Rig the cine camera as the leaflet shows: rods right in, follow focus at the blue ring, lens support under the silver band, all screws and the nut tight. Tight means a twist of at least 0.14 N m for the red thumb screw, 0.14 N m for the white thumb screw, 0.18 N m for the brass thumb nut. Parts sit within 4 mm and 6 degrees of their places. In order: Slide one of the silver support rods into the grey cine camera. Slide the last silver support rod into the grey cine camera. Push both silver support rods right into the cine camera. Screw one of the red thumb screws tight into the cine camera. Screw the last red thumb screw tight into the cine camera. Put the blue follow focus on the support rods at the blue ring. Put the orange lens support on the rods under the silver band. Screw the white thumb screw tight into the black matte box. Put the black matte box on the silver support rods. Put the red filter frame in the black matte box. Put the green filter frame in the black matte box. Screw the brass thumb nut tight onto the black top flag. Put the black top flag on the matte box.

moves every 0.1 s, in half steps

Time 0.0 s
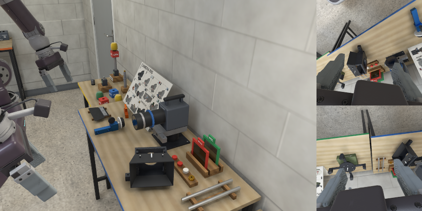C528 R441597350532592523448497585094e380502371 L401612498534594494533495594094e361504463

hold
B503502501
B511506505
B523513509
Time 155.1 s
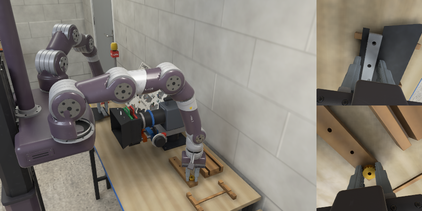C528 R534703460499600500600501493025e507582449 L415705610501600500409501458034e405587575

R499498499501500499490 L499498499500500500476
hold
hold
hold
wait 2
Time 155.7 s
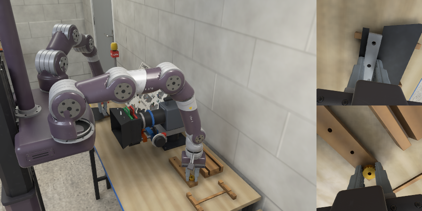C528 R534703460499600501600501493025e507582449 L415705610501600500409501458021e405587575

R499480499 L499480496
R496458498500498500500 L500460492501498501500
R484434501503494503500 L508442473500496500500
R470416503505490506500 L517432450500494500500
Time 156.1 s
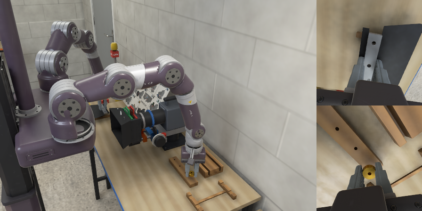C528 R534697460499600501600501494025e505574449 L416700609500600501410501457021e406579573

R459398505510486508500 L523420430500490500500
R447386507511482509500 L527412416497488500500
R439382510511478509500 L528410412497488500500
R431384514511476509500 L528410412497488500500
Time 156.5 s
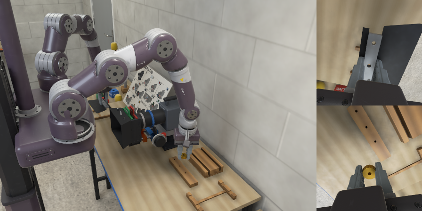C528 R524675462495600507600505505025e497552446 L421682594501600502413501450021e409559562

R424390518514474509500 L528410412497488500500
R417396522515470508500 L528412412497488500500
R407404525517464506500 L530412414497488500500
R400410526515462505500 L531412412497488500500
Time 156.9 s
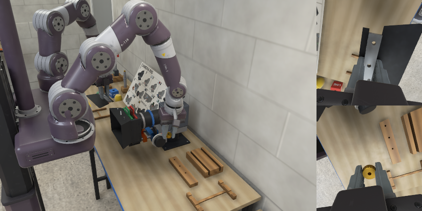C528 R508652466489598515596507526025e482532444 L427663576501600502418502442021e411541545

R397414529515462505500 L533416408497492500500
R397418529515460505500 L536424405496494498500
R404424528515462505500 L541436400496498498500
R415432523515468505500 L548452392497504500500
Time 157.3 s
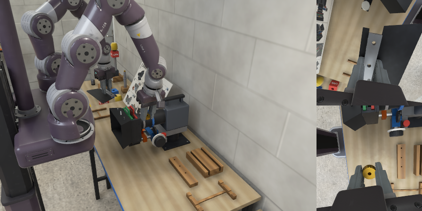C528 R485632473482596522583503555025e463519440 L436644554501600502422502438021e408528526

R437450517513476505500e461482484 L552472388497512500500e537456466
R458468511508484503500e465486488 L556488387496518498500
R481482506504492502500 L562502387494520500500
L560504388496520498500
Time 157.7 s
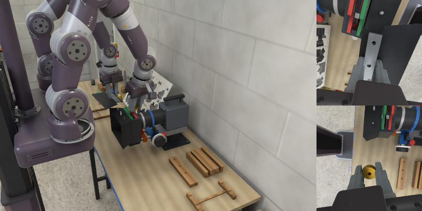C528 R475625475477594526576500565025e454515437 L448641530500600502415501447021e415523516

R497496500 L551506402496520498500
L541514420496516498500
L526522449496510498500
L512526475
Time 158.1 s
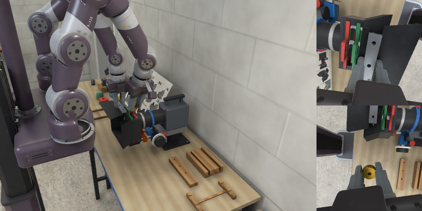C528 R475625475477594526576501566025e454515437 L457645512501600500410501457021e422526510

L503518492
hold
hold
hold
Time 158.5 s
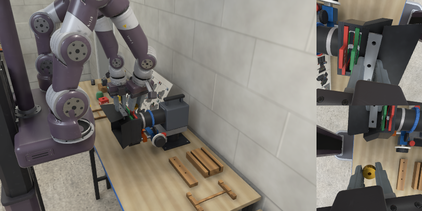C528 R475625476477594526576501566025e454515437 L457647512501600499410501457021e425527510

hold
hold
R497500500
R496500501
hold
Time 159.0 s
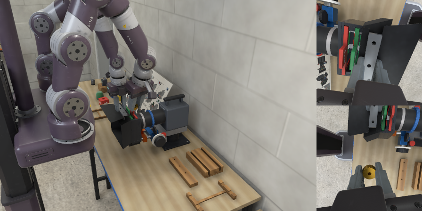C528 R475625476477594526576501566025e454515437 L457647512501600500410501457021e425527510

hold
hold
L497498500
L497498503
L497500503
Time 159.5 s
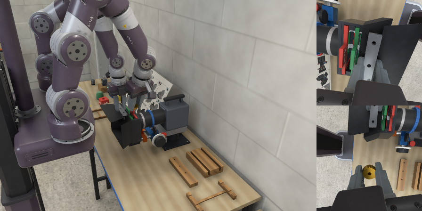C528 R475625476477594526576501566025e454515437 L457647512501600499410501457021e424527510

L497502500
L499504499
L499504499
L499506499
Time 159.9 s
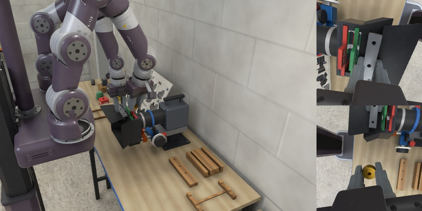C528 R475625476477594526576501566025e454515437 L457648512501600500410501457021e425528510

L499508499500500497500
L497508500
L497508500
L497510500
